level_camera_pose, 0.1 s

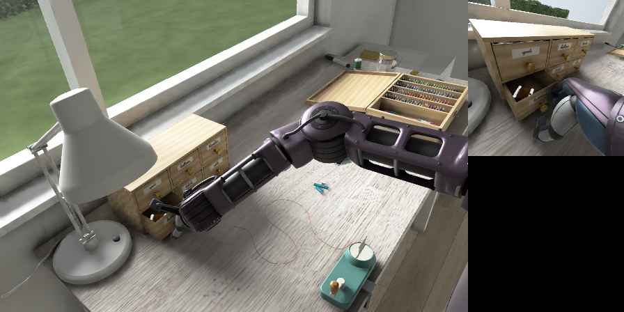R -175 609 576, -50 86 5, 16 4 99, 20, tips 13 17 90, 14 62 91, 5 37 62, -8 34 55, -18 33 50. Camera 641, -4 59 81, 100 8 0
R456652394450586505516504599020t500500500i500500500m500500500r500500500l500500500

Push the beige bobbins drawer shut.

R451652399447584509517500598021t500499501i500500499l500500499
